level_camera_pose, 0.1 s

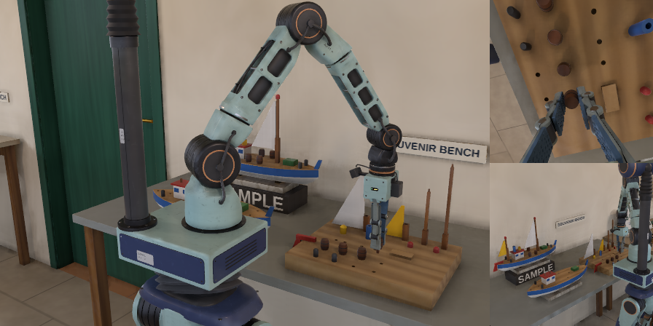R 344 542 1215, 1 100 1, 56 -1 83, 22. Base. Camera 609, 0 26 97, 100 1 0
R586636554501600501556499583022 B500500500

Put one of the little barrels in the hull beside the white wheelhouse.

R578630562500600500556499583013
